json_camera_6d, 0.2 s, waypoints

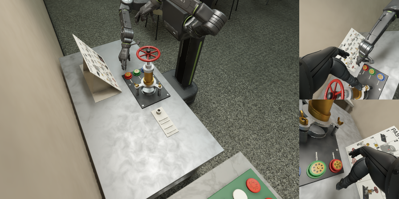R -161 -250 1197, 0 60 80, -28 77 -58, 81, tips 13 -11 103, 20 89 104, 6 89 105, -8 34 55, -17 33 50. L -22 -446 970, 0 60 80, 100 -4 3, 81, tips 13 11 103, 20 -89 105, 5 -90 105, -8 -34 56, -18 -33 50. Base. Camera 916, 0 -60 -80
{"right": {"position": [-0.161, -0.250, 1.197], "rotation": [0.959, 0.226, -0.173, -0.284, 0.767, -0.575], "gripper": 0.081, "thumb": [0.013, -0.011, 0.103], "index": [0.020, 0.089, 0.104], "middle": [0.006, 0.089, 0.105], "ring": [-0.008, 0.034, 0.055], "little": [-0.017, 0.033, 0.050]}, "left": {"position": [-0.022, -0.446, 0.970], "rotation": [-0.054, -0.799, 0.600, 0.999, -0.042, 0.033], "gripper": 0.081, "thumb": [0.013, 0.011, 0.103], "index": [0.020, -0.089, 0.105], "middle": [0.005, -0.090, 0.105], "ring": [-0.008, -0.034, 0.056], "little": [-0.018, -0.033, 0.050]}, "base": [0.000, 0.000, 0.000]}

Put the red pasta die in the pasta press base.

{"right": {"position": [-0.161, -0.254, 1.198], "rotation": [0.959, 0.225, -0.173, -0.284, 0.766, -0.576], "gripper": 0.081, "thumb": [0.013, -0.011, 0.103], "index": [0.020, 0.089, 0.105], "middle": [0.005, 0.090, 0.105], "ring": [-0.008, 0.034, 0.055], "little": [-0.017, 0.033, 0.050]}, "left": {"position": [-0.022, -0.446, 0.970], "rotation": [-0.053, -0.798, 0.601, 0.999, -0.042, 0.033], "gripper": 0.081, "thumb": [0.013, 0.011, 0.103], "index": [0.020, -0.089, 0.104], "middle": [0.005, -0.089, 0.105], "ring": [-0.008, -0.034, 0.055], "little": [-0.018, -0.033, 0.050]}, "base": [0.000, 0.000, 0.000]}
